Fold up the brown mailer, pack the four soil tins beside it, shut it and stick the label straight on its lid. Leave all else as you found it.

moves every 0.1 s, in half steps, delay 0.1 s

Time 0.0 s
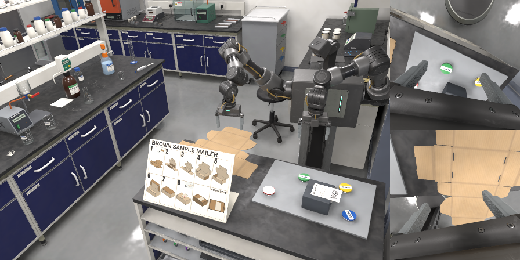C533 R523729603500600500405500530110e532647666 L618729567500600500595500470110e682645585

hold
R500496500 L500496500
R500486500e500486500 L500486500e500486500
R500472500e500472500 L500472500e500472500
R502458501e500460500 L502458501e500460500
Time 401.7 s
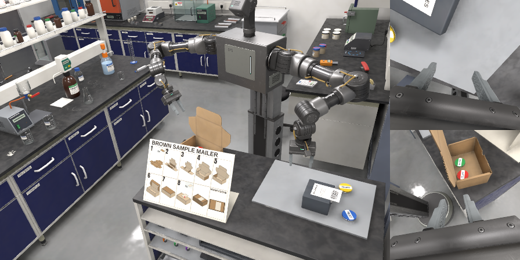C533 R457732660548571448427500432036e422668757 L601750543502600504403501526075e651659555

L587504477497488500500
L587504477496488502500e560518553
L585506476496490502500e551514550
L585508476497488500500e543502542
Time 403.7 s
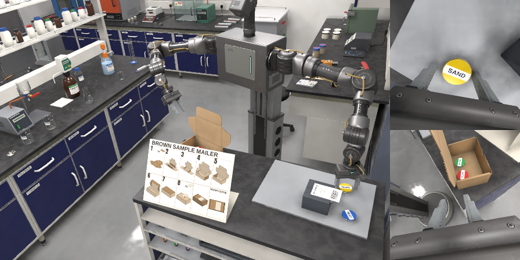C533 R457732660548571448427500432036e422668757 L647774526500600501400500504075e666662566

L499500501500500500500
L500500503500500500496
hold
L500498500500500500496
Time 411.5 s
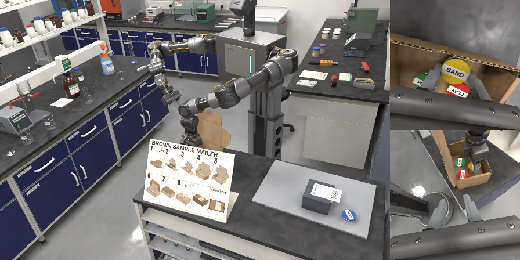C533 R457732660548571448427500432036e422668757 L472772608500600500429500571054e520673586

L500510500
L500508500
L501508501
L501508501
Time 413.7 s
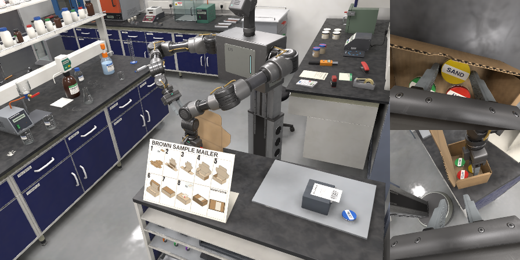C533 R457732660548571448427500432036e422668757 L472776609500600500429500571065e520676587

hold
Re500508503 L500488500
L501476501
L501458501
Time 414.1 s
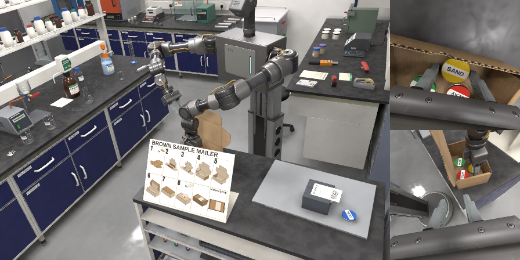C533 R457733660548571448427500432036e422669757 L472774609500600500429500571065e520676587

L503442500
L508430494
L515422487
L530432471500498500500e527444457
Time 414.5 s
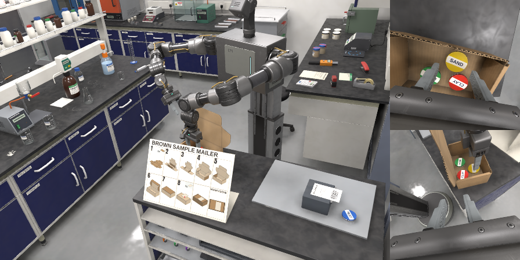C533 R457732660548571448427500432036e422669757 L473762608500600500429500571065e521668583

L546448456500496500504e538442445
L559470445501494499500e549458439
L564482442501492499500e556476437
L567492439501492499500e561488437
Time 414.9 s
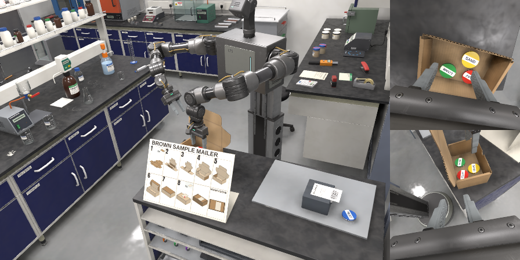C533 R457733660548571448427500432036e422670757 L483752599500600500427500569069e529658572

L567494439500492500500
L568496438500492500500
L567496439500490500500
L566496441500490500500
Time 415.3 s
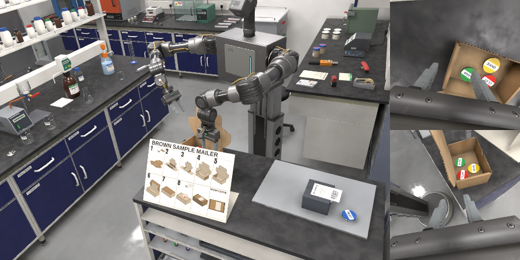C533 R457733660548571448427500432036e422669757 L497751586499600500423499564069e542656560

L567496442501490499505
L569496441501490499500
L569498441500492500503e575490466
L569500441499490499500
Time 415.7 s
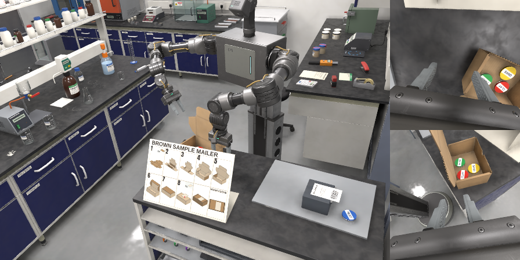C533 R457732660548571448427500432036e422669757 L510750574500600501419499558074e558655550

L570498439499490499500
L569494441500488500500
L571498444500488500500
L571498444500488500500
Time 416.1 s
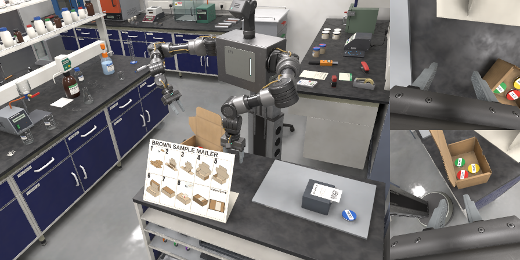C533 R457732660548571448427500432036e422670758 L525750561499600500414499552072e574654544

L571498444500488500505e577494487
L571496444500486500500
L571496444500486500500
L571498444501486499497
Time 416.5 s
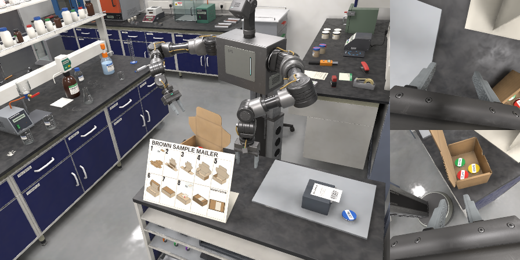C533 R457733660548571448427500432036e422670758 L539749549499600500410499544077e591653541

L570498445499484499500
L570500448499484499500
L572500449500484500500
L573500448500484500500e564496507
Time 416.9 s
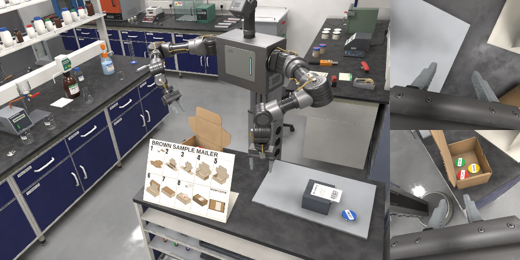C533 R457732660548571448427500432036e422670758 L554749538500600500406500533074e607654540

L572498446500484500500e560494509
L570498448500484500500
L572502449500484500500
L572498446499484499500
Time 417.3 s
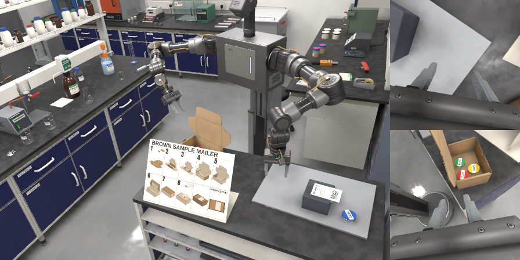C533 R457733660548571448427500432036e422669757 L569749527499600501403499522074e620653542

L573498448499482499500
L572496449500482500500
L573498448500484500500
L573498448499484499500
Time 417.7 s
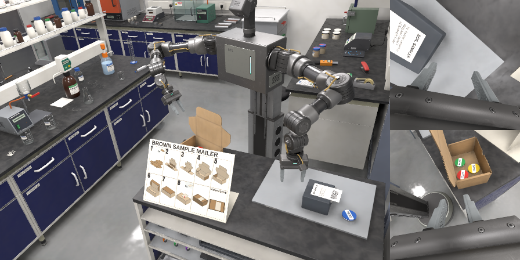C533 R457732660548571448427500432036e422669757 L584748516499600501401499510074e630655545

L573500448499484499500
L574500449500484500500
L576500450500482500500
L576500450499482499500
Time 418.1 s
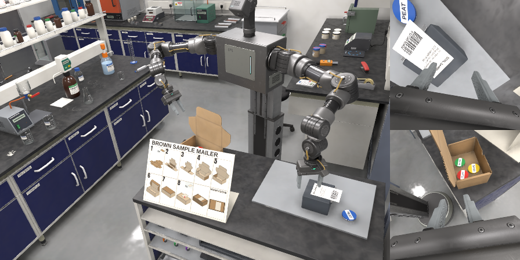C533 R457732660548571448427500432036e422669757 L599748505499600501400499498074e636656547

L576502450499482499500
L576502450499482499500
L576504453500482500500
L576506456500484500500
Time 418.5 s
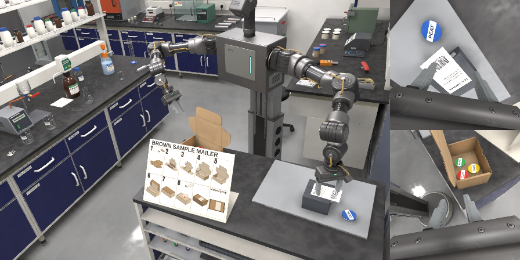C533 R457732660548571448427500432036e422669757 L615749495499600500401499485074e637657547

L576508456499484499500
L566506461499484499500
L557506468499486499500
L542504476499490499500
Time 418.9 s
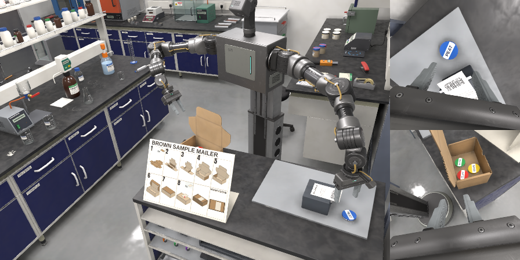C533 R457732660548571448427500432036e422669757 L630750486499600501403499474074e632660545

L526502483499494499500
L514500491
hold
hold
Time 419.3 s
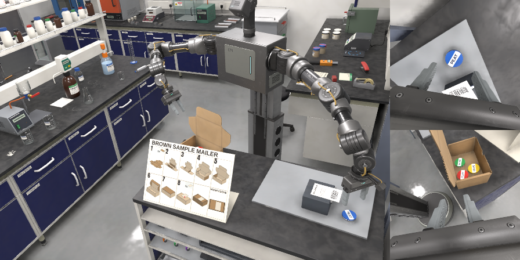C533 R457732660548571448427500432036e422669757 L635751483500600500405500470074e625664543

hold
hold
L499504501500496500500
L500510503500494500503
L502520504500490500500
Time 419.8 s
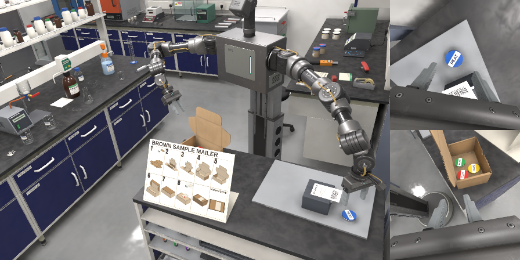C533 R457732660548571448427500432036e422669757 L635751484500600500405500469074e625664543

L502528504500486500497
L500538503500486500500
L500544503500490500500
L500548503500494500500
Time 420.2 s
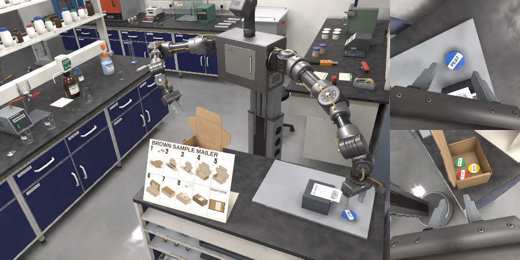C533 R457732660548571448427500432036e422669757 L635758484500600500408500461072e625668544

L500548503
L500548500
L500546500
L500542500
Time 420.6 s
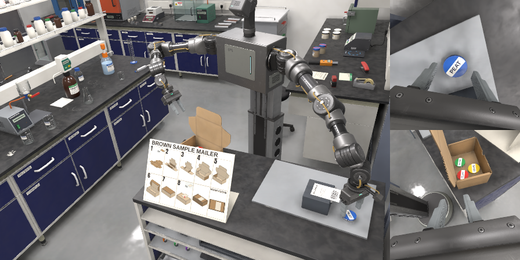C533 R457732660548571448427500432036e422669757 L635768485500600500409500459072e622676544

L501534499
L500526500
L501516501
L500508500
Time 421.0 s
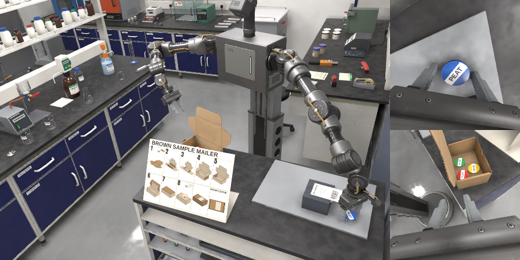C533 R457732660548571448427500432036e422669757 L635775485500600500409500459072e618683545

hold
hold
hold
L500504500500500500496
hold
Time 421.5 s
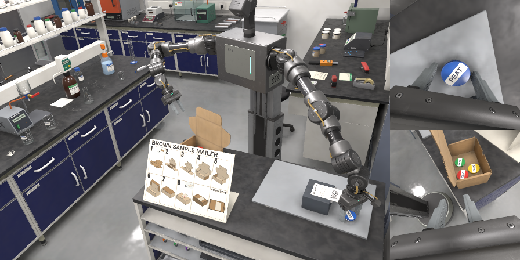C533 R457732660548571448427500432036e422669757 L635775485500600500409500459072e618684545

L500504500500500500496
L500504500500500500496
L500504500501500501496
L500504500500500500496
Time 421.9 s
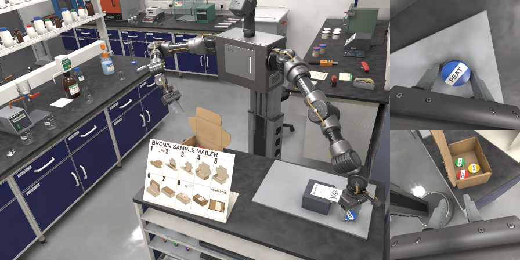C533 R457733660548571448427500432036e422669757 L635775485500600500409500459063e618683545

L499504499500500500496
L499504499500500500496
L500504500500500500496
L501504499500500500496
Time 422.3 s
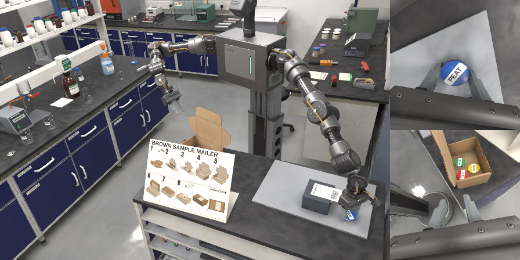C533 R457732660548571448427500432036e422669757 L635775485500600500409500459056e618684545

hold
L501504499500500500496
hold
hold
L501492499
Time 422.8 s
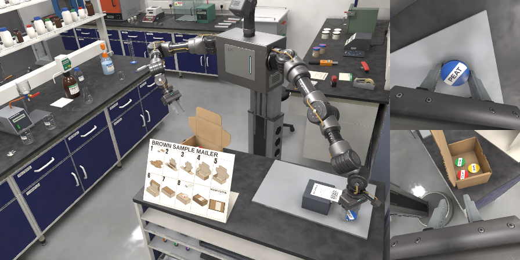C533 R457732660548571448427500432036e422669757 L635775485500600500409500459055e618684545

L500480500
L500458500
L501440501
L500422503
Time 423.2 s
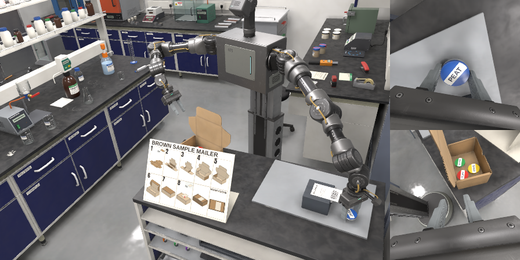C533 R457732660548571448427500432036e422669757 L635771484500600500409500459055e620679544

L497414503
L485418510501504501500
L467430518501510501500
L446454529500518500500
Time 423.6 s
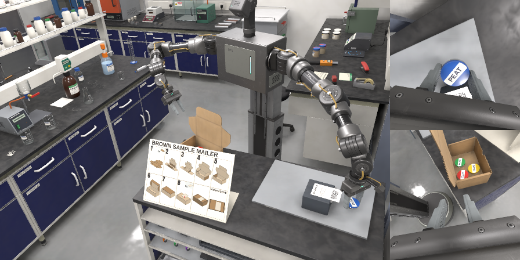C533 R457732660548571448427500432036e422669757 L634754485500600500409500460055e628666544

L429476538500522500500
L421490541500524500500
L418494541501526501500
L418498544501524501500
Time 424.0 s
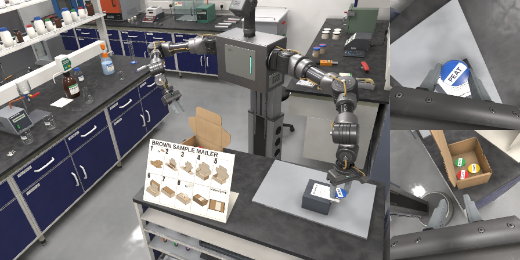C533 R457732660548571448427500432036e422669757 L621748492500600499404500473055e637660548

L420500548501522501500
L423500551501520501500
L424498550501520501500
L424498550500520500500
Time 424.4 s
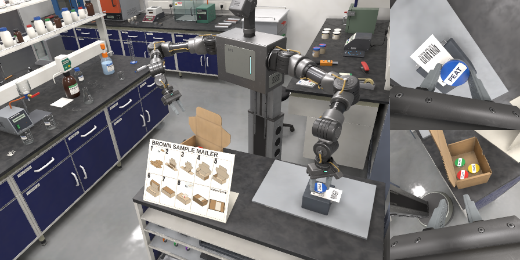C533 R457732660548571448427500432036e422669757 L604748502500600500401500489055e638659548

L423500551500520500500
L424502552501518501500
L424502552501518501500
L426502554500518500500
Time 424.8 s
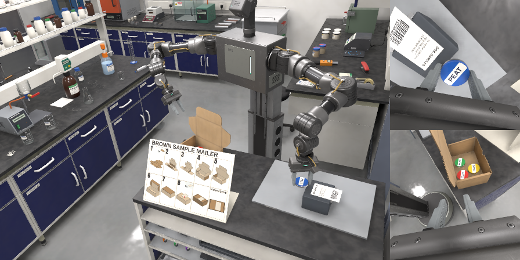C533 R457732660548571448427500432036e422669757 L588748512500600500400500503055e634659546

Re499500501 L427502552500518500500e457494485
L427500552503518500500
L427498552501518501500
L426500554500518500500
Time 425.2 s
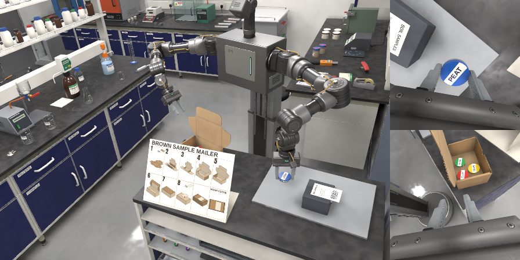C533 R457733660548571448427500432036e422669757 L573748523500600500401500516055e626659543

L424504555500518500500e436490487
L424502552500518500500e430482487
Re501506501 L426500551500518500500e429486491
L424500555501518501500e426494494
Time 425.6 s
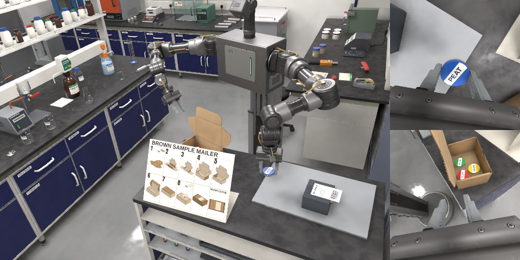C533 R457732660548571448427500432036e422669757 L558749534500600500404500529055e613657541

L427500555501516501500
L427500555500516500500
L430502555500516500500
L427502555500516500500
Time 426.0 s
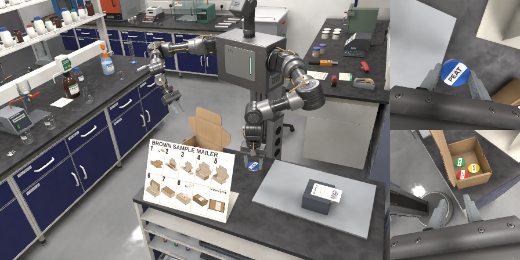C533 R457733660548571448427500432036e422670757 L542749546500600500409500540055e598656540

L427502555501516501500
L431502556501516501500
L433502558500516500500e419496517
L433500558500514500500
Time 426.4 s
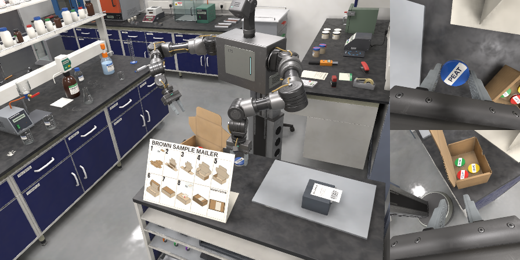C533 R457733660548571448427500432036e422670757 L527749557500600501414500551055e581658542

L429500559500514500500e416488526
L429502562500514500500e412484533
L433502561500512500500e418488536
L433500561501512501500e424496538
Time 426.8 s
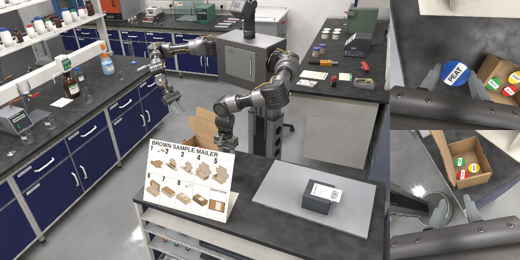C533 R457733660548571448427500432036e422670758 L513750570500600500420500559055e563656548

L434506562500512500500
L433504561499512501500
L433506561499512501500
L434514559501510501500
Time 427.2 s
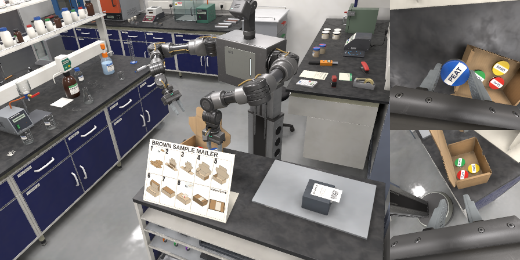C533 R457732660548571448427500432036e422671758 L499751583500600500425500566055e547656556

L436526555501510501500
L449550540
L466570525
L483574512
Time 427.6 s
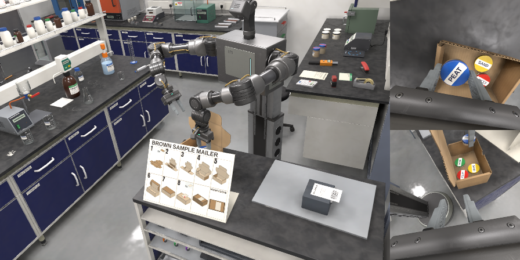C533 R457732660548571448427500432036e422671758 L486756594500600501430500571055e535661566

L496566504
L501548499
L503532500
L500516500
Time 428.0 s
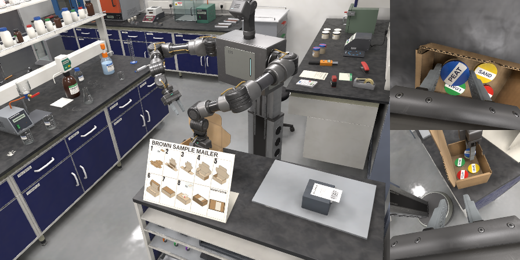C533 R457732660548571448427500432036e422671758 L484770595500600501430499571055e532671570

hold
hold
hold
hold
L501502496
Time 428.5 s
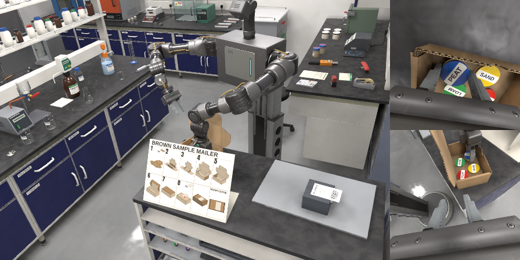C533 R457732660548571448427500432036e422671758 L484772595499600501429499571055e532673570

L503504494499500499500
L503508494
L501510499
L500510500
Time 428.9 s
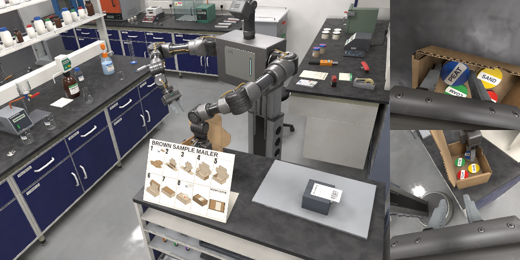C533 R457732660548571448427500432036e422671758 L485773594500600500430500571055e531673570

L500510500
L501510499
L501510499
L500510500
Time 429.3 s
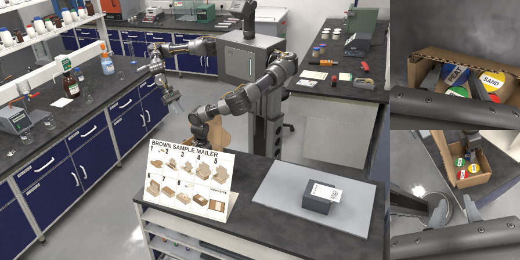C533 R457732660548571448427500432036e422671758 L485776594500600500429500571055e531675571

L499510501
hold
L500500500
hold
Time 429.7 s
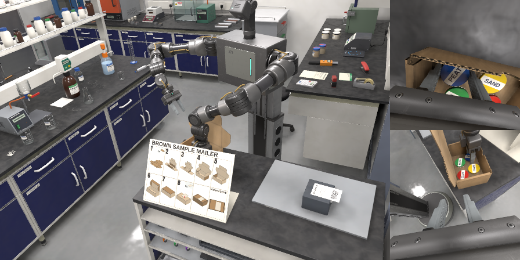C533 R457732660548571448427500432036e422671758 L485776594500600500429500571055e531676571

hold
hold
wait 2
L500500500500500500515
L500500500500500500507
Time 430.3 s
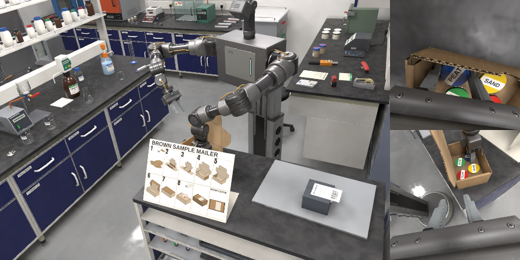C533 R457732660548571448427500432036e422671758 L484776594500600500429500571055e531676571

hold
hold
hold
hold
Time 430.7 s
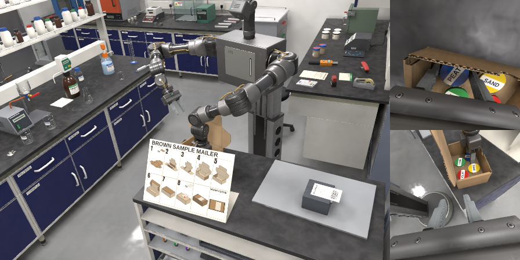C533 R457732660548571448427500432036e422671758 L484777594500600500429500571062e531676571

hold
L500496500
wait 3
L501490501
L501478501
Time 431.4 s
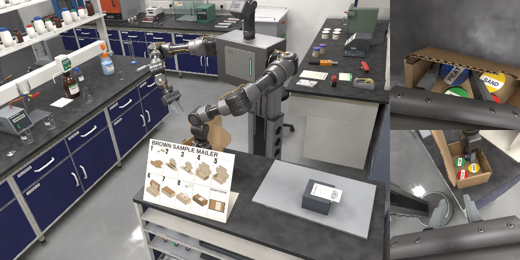C533 R457732660548571448427500432036e422671758 L484776594500600500429500571062e531675571

L500462500
L501450499
L503436500501498499500
L507430498501494499496
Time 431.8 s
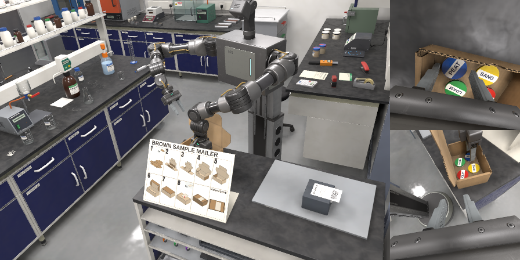C533 R457732660548571448427500432036e422671758 L484769594500600500429500571062e532671570

L514430491504486498500
Re500502500 L521434484506476497500e523450478
L526446481508470494497e526456478
L530458479511468494495e534472472
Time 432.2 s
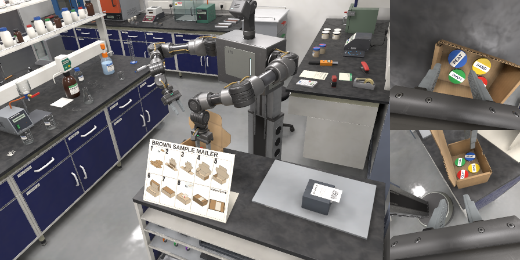C533 R457732660548571448427500432036e422671758 L487755592501600502423499563058e536661565

L533468479514468494500e541478467
L536474479515470495500e545476466
L537478477515470495500e550484464
L537480477514470497495e552494464
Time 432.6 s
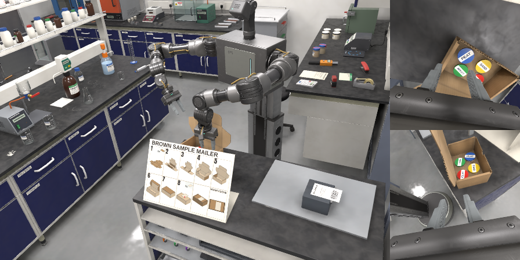C533 R457733660548571448427500432036e422671758 L494747588503599512410498544053e544655559

L536484479514470497500e555504467
Re500500500 L536482479517470497500e560504468
L536484479517470497500
L535480477517470497496
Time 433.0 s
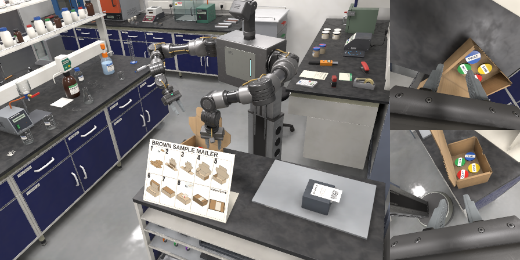C533 R457733660548571448427500432036e422671758 L501744584502597523403496523048e555655552

L537486480517470497500
L536484484515470498500
L535484489515470498500
L531484493516470501495
